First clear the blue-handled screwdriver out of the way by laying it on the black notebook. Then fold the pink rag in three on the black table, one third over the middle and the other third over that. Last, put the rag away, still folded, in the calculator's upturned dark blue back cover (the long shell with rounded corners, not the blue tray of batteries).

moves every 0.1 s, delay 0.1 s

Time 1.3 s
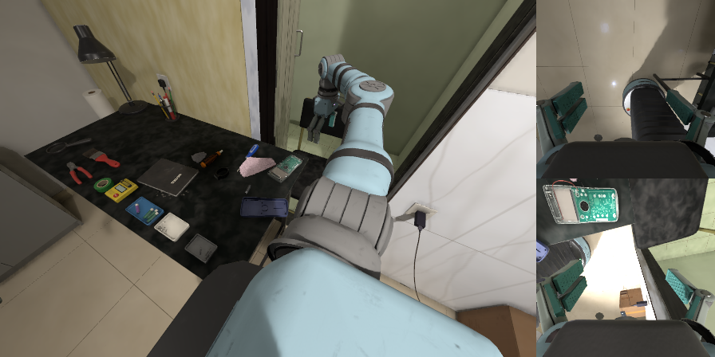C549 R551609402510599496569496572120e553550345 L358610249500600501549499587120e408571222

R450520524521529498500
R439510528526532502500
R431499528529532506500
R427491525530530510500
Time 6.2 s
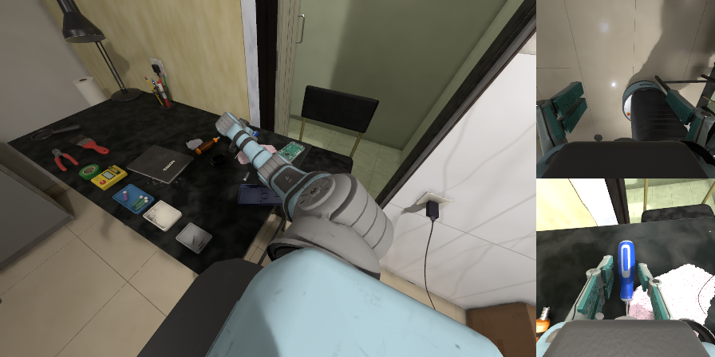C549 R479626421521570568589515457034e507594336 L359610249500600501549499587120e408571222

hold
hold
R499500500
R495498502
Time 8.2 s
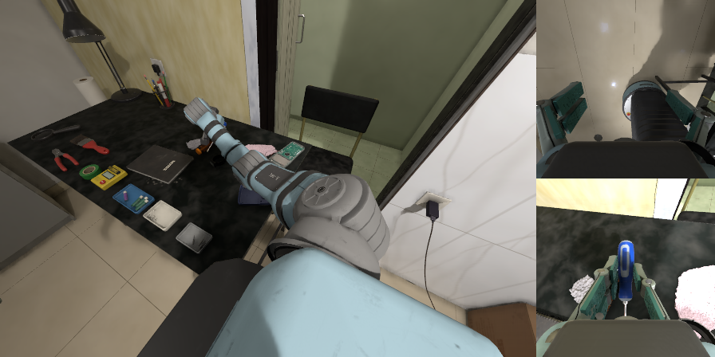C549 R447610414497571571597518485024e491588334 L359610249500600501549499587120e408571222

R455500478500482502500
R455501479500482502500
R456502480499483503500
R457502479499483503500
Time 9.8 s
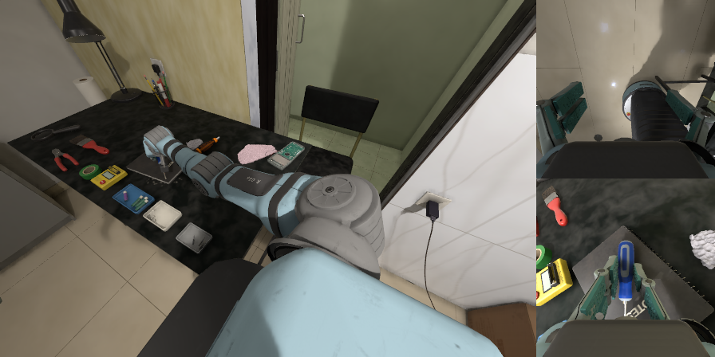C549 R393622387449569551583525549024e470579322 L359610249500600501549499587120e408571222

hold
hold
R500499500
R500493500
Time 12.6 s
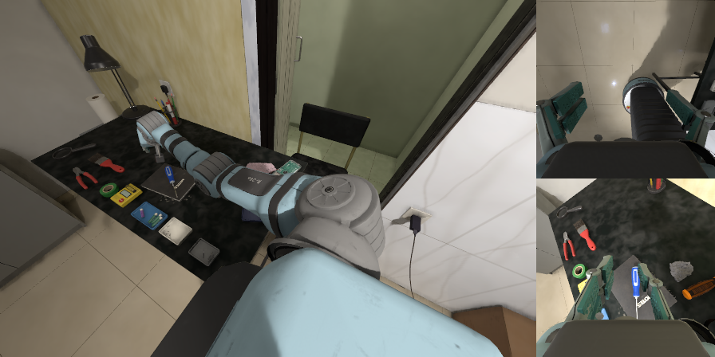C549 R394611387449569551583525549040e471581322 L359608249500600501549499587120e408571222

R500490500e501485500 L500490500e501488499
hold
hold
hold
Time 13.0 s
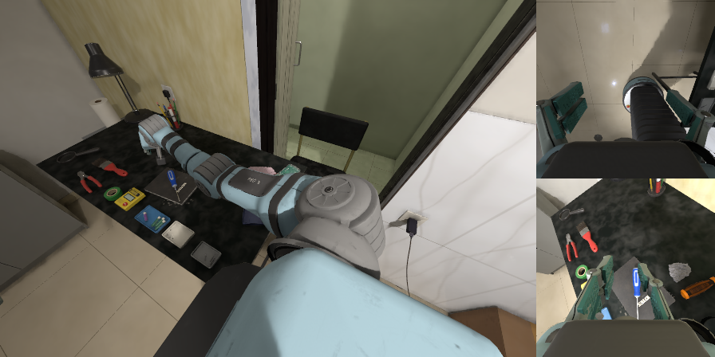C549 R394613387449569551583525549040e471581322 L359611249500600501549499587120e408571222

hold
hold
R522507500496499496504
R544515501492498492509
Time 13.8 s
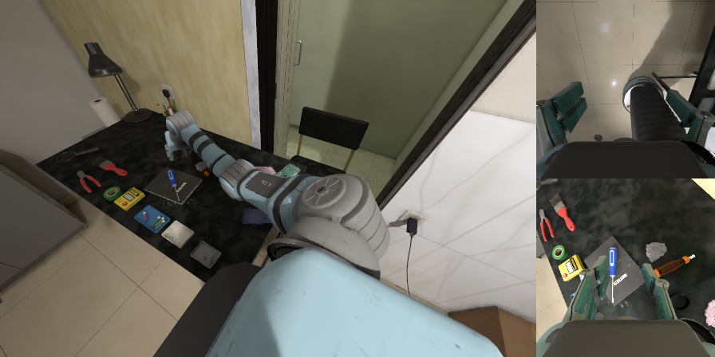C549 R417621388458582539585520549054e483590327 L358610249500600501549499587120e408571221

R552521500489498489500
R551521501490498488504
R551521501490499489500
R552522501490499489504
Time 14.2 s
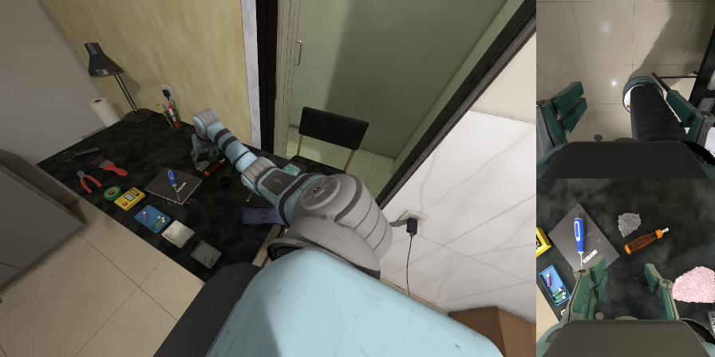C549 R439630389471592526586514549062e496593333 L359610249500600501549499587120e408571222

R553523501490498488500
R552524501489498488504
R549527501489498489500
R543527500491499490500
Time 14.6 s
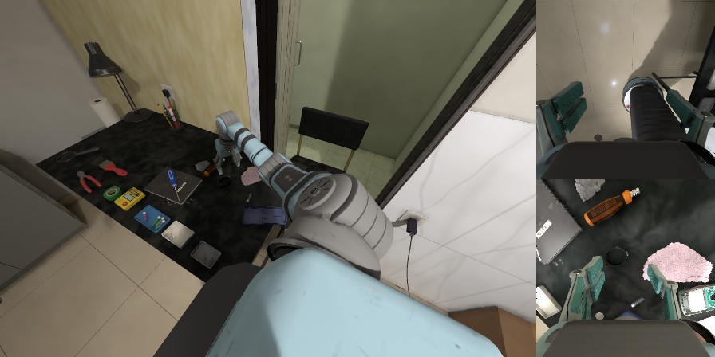C549 R461641389485598511586508550071e506593337 L359610249500600501549499587120e408571222

R527518500495500493500
R509505500498500497500
hold
hold
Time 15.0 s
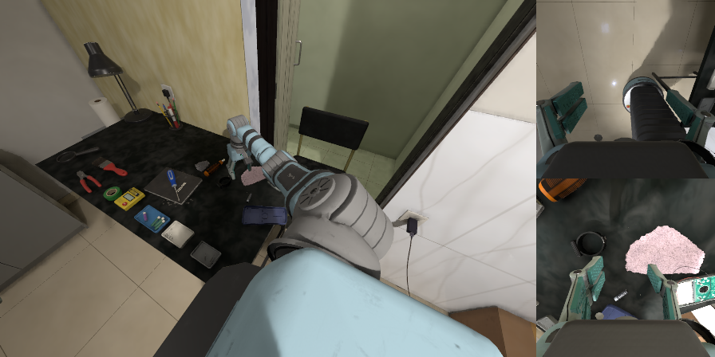C549 R470647390492600504586505550071e509592338 L359610249500600501549499587120e408571221

hold
hold
R500510501500500500470
R500520502500500500460
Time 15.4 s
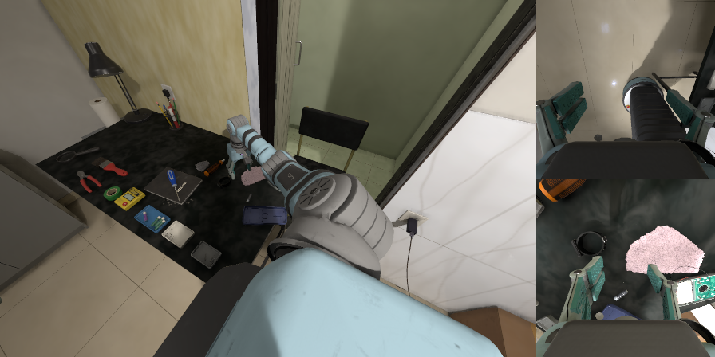C549 R470647390492600504586505550070e509592339 L359610249500600501549499587120e408571222

R500524503500501500460
R500522503501501500470
R500520502
R500516500
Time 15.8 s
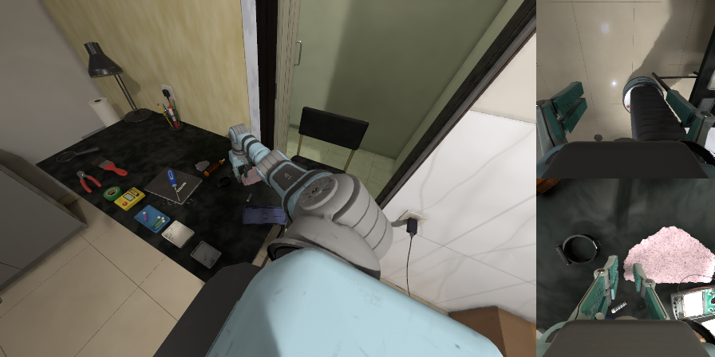C549 R470657391493600503587505549025e505591338 L359610249500600501549499587120e409571222

R499511500
R500508500501500500494
R501504501
R501504502500500500495
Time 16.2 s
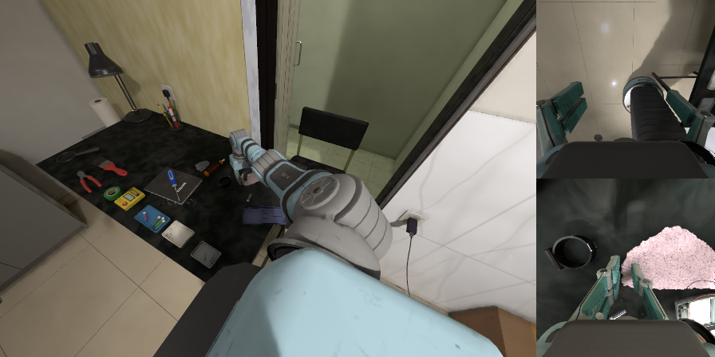C549 R470661391493600504587504549019e503591338 L359610249500600501549499587120e408571222

R502504502
R502504502500500500495
R503504502
R503503502500500500497
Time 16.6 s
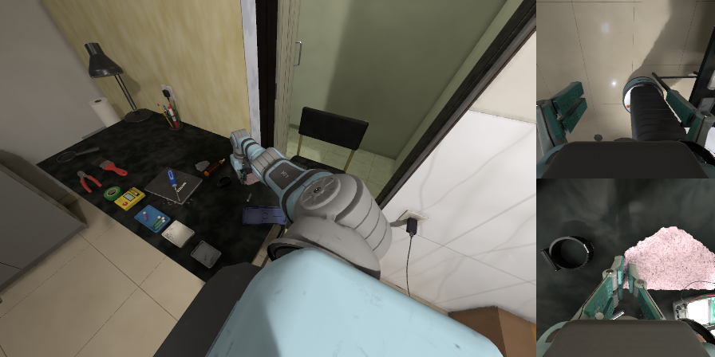C549 R471662392493600504587504549006e502590338 L359610249500600501549499587120e408571222

R503504502
R503503501500500500505
R503503501500500500495
hold
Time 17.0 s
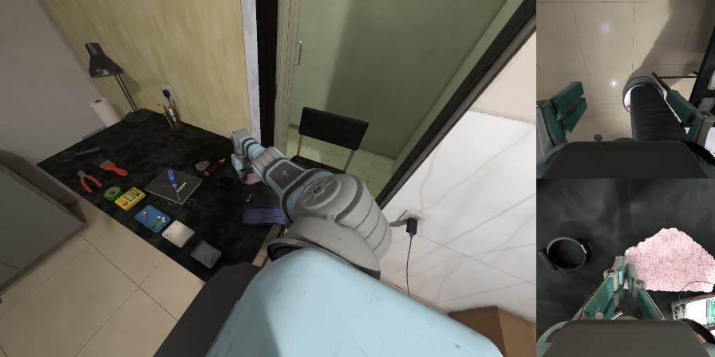C549 R472662393493600505587504549005e502589339 L359610249500600501549499587120e409571222

hold
hold
R500503499
R497499494499498500500
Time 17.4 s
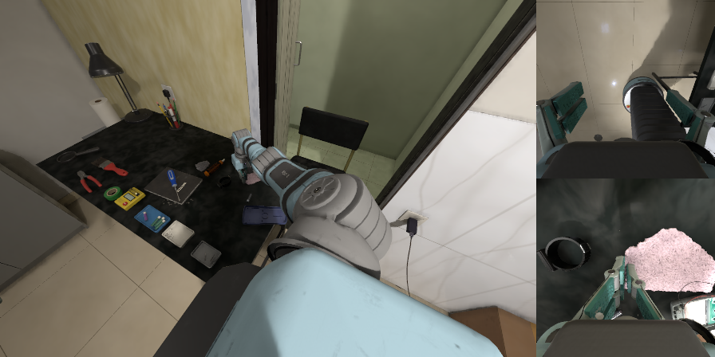C549 R472662393493600505587504549002e503589339 L359610249500600501549499587120e408571222

R493495486499496500500
R488493479500494501500
R485494473499492501500
R483497469498491500500
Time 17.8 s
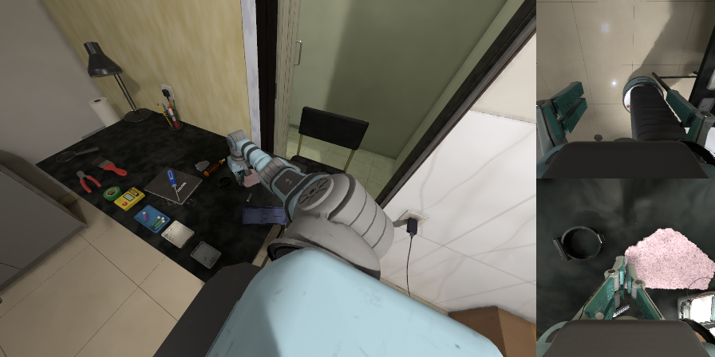C549 R468660386492600505584504555002e507596335 L359610249500600501549499587120e408571221

R482499469499491500500
R482500470499491500500
R483501473498492500500
R486501476498493500500
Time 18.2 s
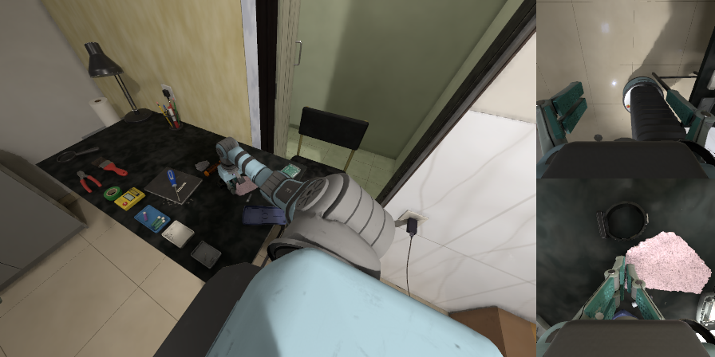C549 R461659373492600504576504565002e508603330 L359610249500600501549499587120e409571222

R489500481499494500500
R494500489
R498500496
hold
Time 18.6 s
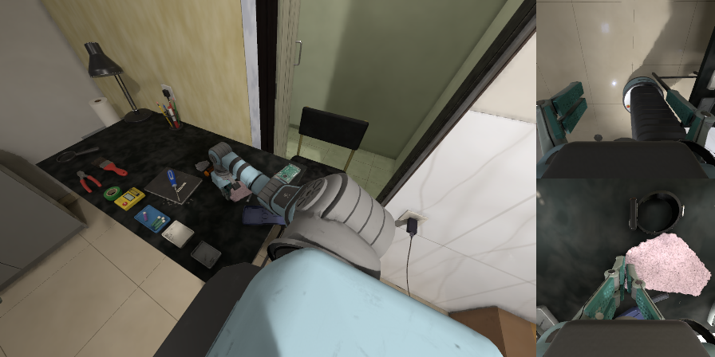C549 R457659367492600502572504570002e506606326 L359610249500600501549499587120e409571222

hold
R504491505501501499500
R509483509502503498500
R512484510502504498500
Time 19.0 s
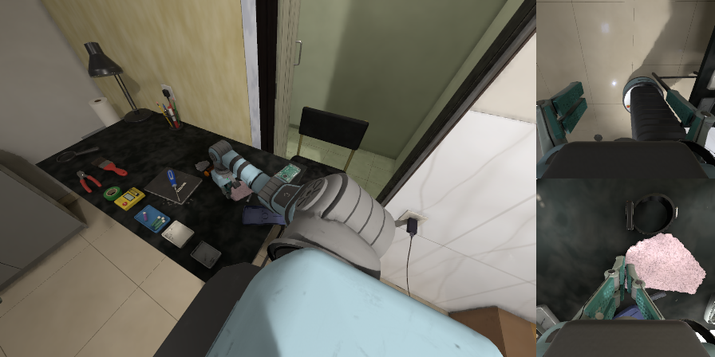C549 R458657368493600503573503569002e507605326 L359610249500600501549499587120e409571222

R514490510502504498500
R515496510501504497500
R514500510502504497500
R513505508502504497500
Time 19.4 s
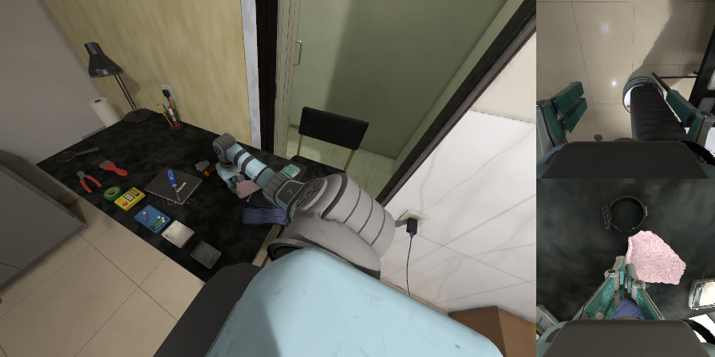C549 R464653373496600506577499564002e510604329 L359610249500600501549499587120e408571222

R512509507502504497500
R510510506502504497500
R507510504503504498500
R505510503503504498500
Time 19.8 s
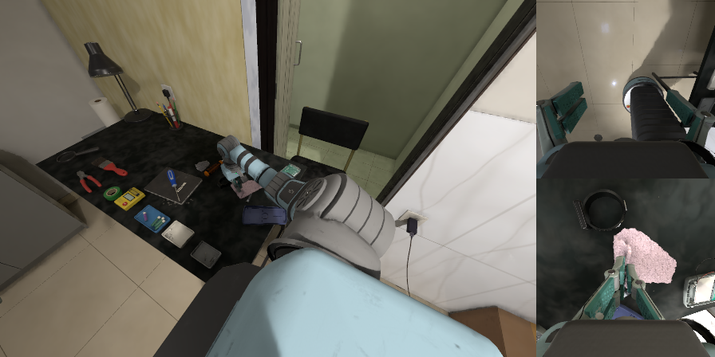C549 R468657376501600509580494559002e511604330 L359610249500600501549499587120e408571222

R504508502502504498514
R505503503502503498513
R506498504501501499525
R508497505
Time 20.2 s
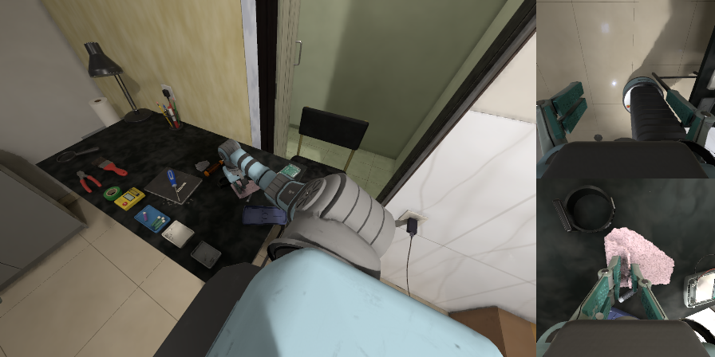C549 R470660377504599511583490555015e511604329 L359610249500600501549499587120e409571222

R510497505
R511499506
R512500507
R511499507
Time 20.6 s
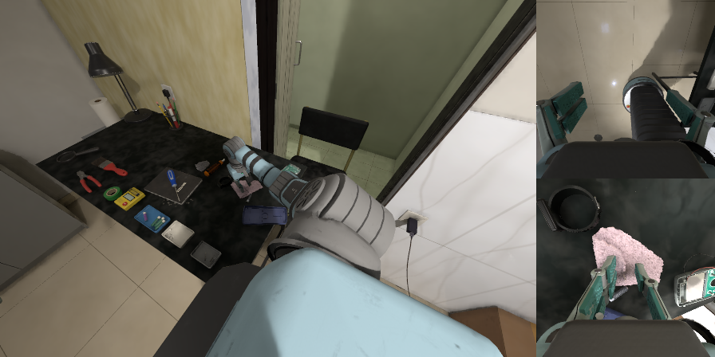C549 R475659380504599511583490555031e514604330 L359610249500600501549499587120e408571222

R510497508500500500505
R509492506
R508485504500500500525
R509481504497500501500
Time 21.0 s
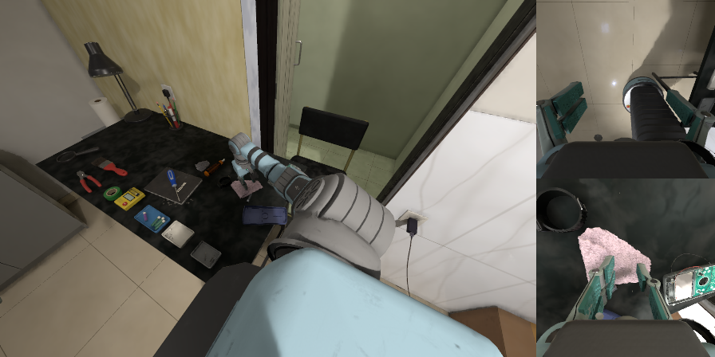C549 R479656382504599511583491555038e518602332 L359610249500600501549499587120e408571221

R511480504494500503537
R514483505492500503500
R517487506492500503500
R511493504
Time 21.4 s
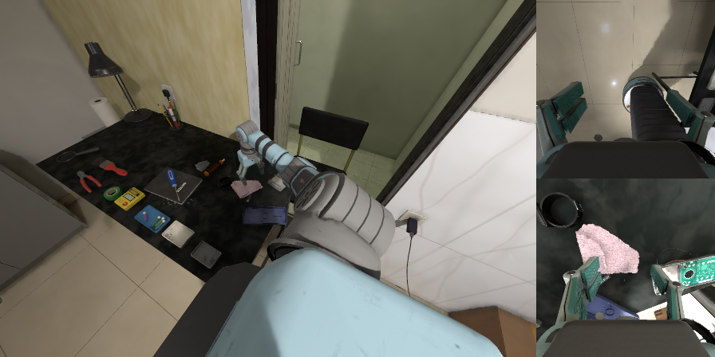C549 R484648385500600503583499556080e522597337 L359610249500600501549499587120e408571222

R504497501
hold
hold
hold
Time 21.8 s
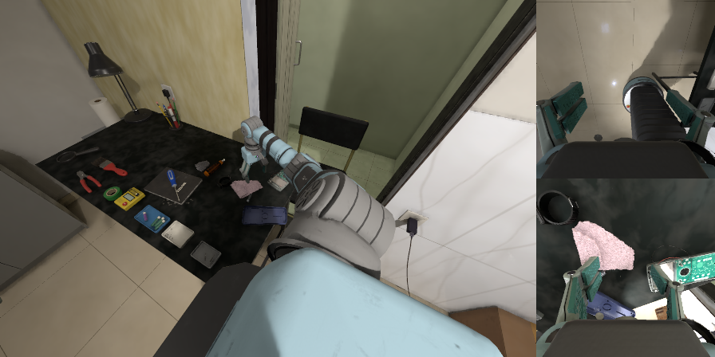C549 R486647385499600500583501556080e524594339 L359610249500600501549499587120e408571222

R500500500
R500502500499501500470
R502510500
R504518499500502500460
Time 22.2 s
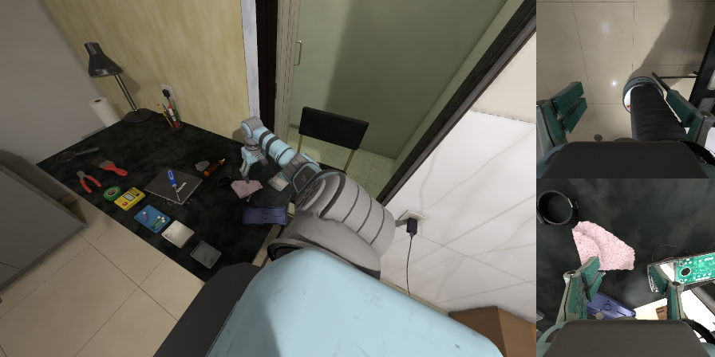C549 R486648385499600499583501555077e524594339 L359610249500600501549499587120e408571222

R504522499501503500460
R503521499501503500471
R502520499500502500500
R501516500
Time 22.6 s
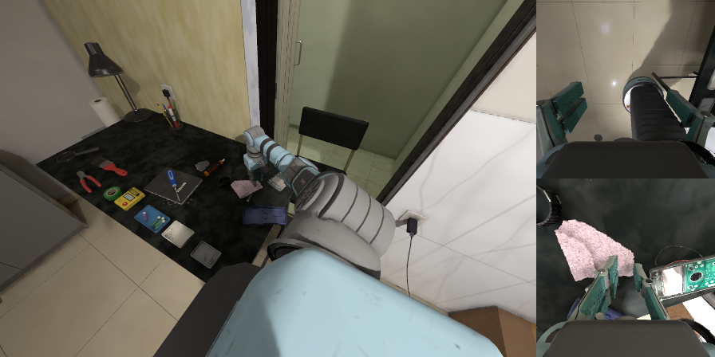C549 R488657385499600499585501552025e523597337 L359610249500600501549499587120e408571222

R500512500
R499507500501500500495
R499503499
R498503499500500500492
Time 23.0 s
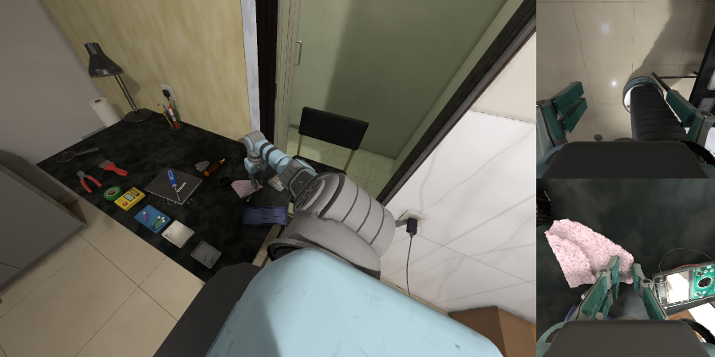C549 R487661385499600500586501552020e521598336 L359610249500600501549499587120e408571222

R497504499500500500500
R498503499500500500497
R498503499
R498503499500500500497
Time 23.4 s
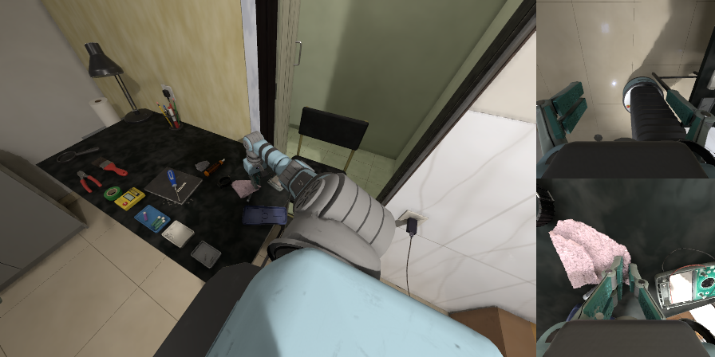C549 R486662385499600500586501552009e521598336 L359610249500600501549499587120e408571222

R497504498
R497503498
hold
hold
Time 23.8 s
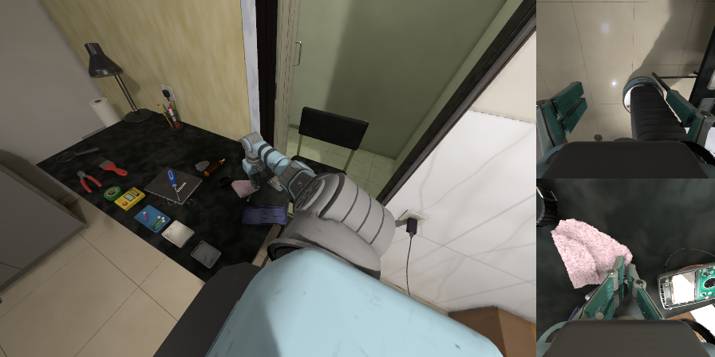C549 R485662384499600500586501552004e520599336 L358610249500600501549499587120e408571222

hold
hold
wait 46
R499502499
R498497499
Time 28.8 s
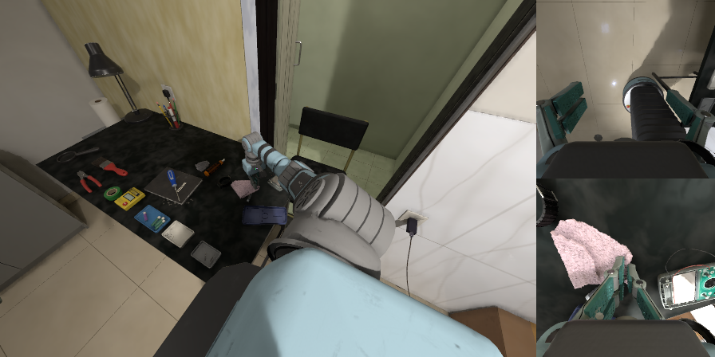C549 R485662384499600500586501552004e520599336 L358610249500600501549499587120e408571222

R497491498
R498492499
hold
R500499499
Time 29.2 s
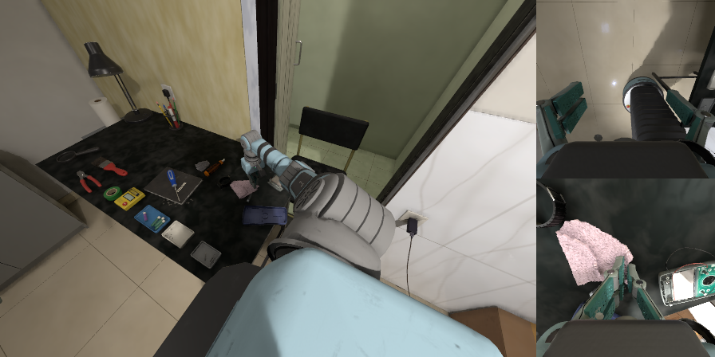C549 R485659383499600500586501552004e521598335 L359610249500600501549499587120e409571221

hold
hold
R494487497499500501500
R487475493499500502500
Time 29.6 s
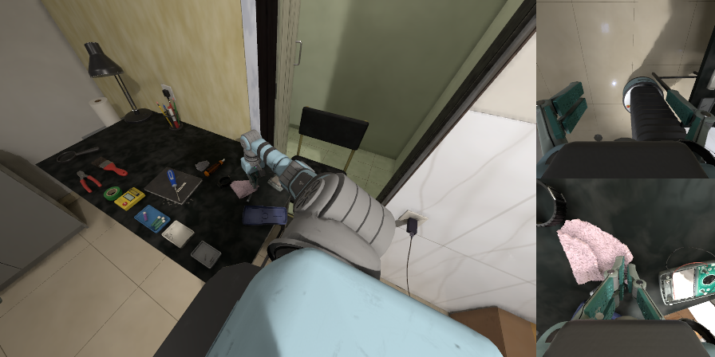C549 R484659383499600500586501552004e521598336 L359610249500600501549499587120e408571222

R481476489499500502500
R479485487498501502500
R479493487497501503500
R481500488497500503500
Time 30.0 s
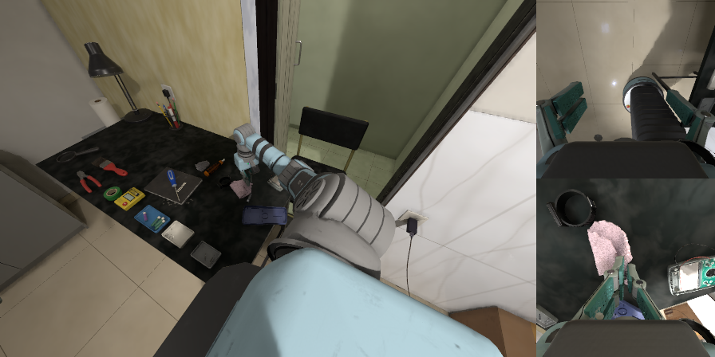C549 R477650379496600499586504551004e520598336 L359610249500600501549499587120e408571222

R483507490498500503500
R484512491498500503500
R486514492498500503500
R488515492499500503500
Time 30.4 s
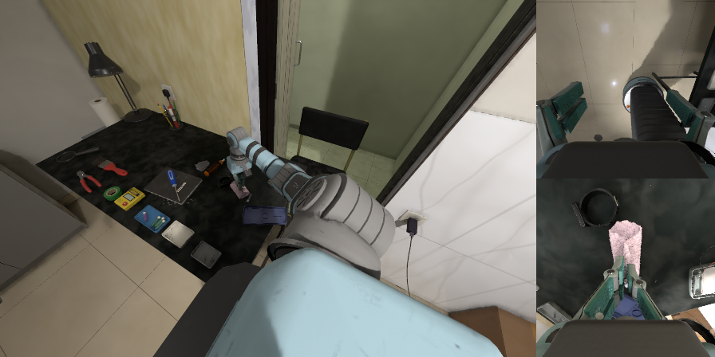C549 R470653375492600495586509551004e515600334 L359610249500600501549499587120e408571222

R492513494499500503500
R495509496499500503511
R495503497
R494498496500500501524
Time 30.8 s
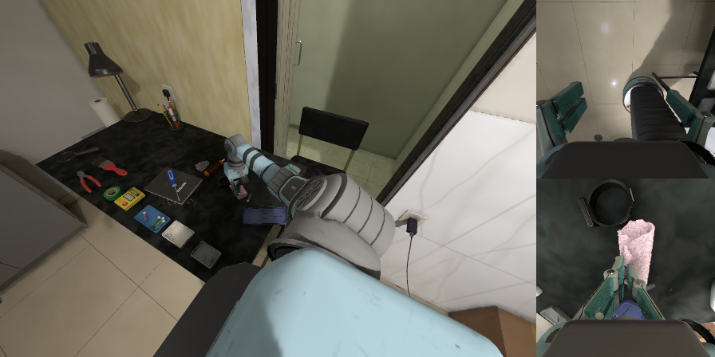C549 R466658372488599493585514551006e513602332 L359610249500600501549499587120e409571222

R492496495
R491497495
R491498495
R491499495
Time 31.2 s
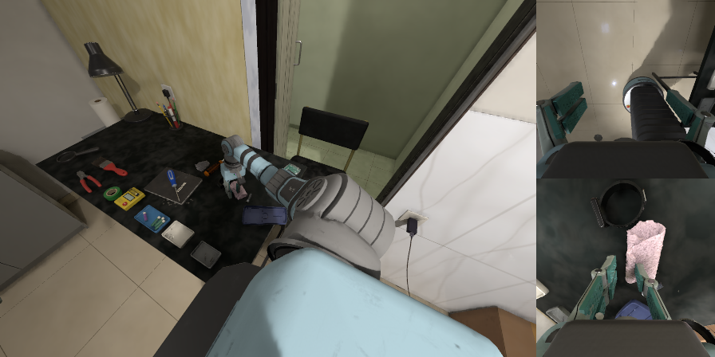C549 R463657370487599493585515551030e511602331 L359610249500600501549499587120e408571222

R490499494
R491497494500500500505
R493491495
R494486497500500499520
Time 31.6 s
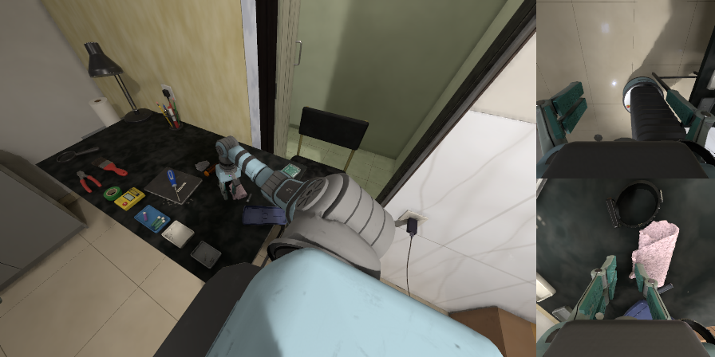C549 R459657368487599493585514551033e508603330 L359610249500600501549499587120e408571222

R500484502503500494500
R506482506507500489529
R511483510508500486500
R514485512508500485529
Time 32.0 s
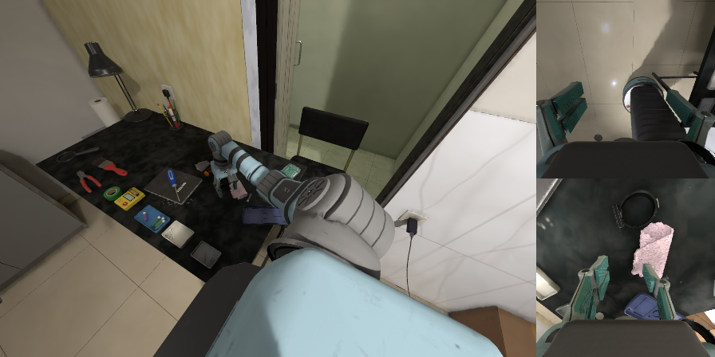C549 R458650368495600498586505551061e505602329 L359610249500600501549499587120e408571222

R516488513508500484500
R515490513508500485500
R510494508506500490500
hold
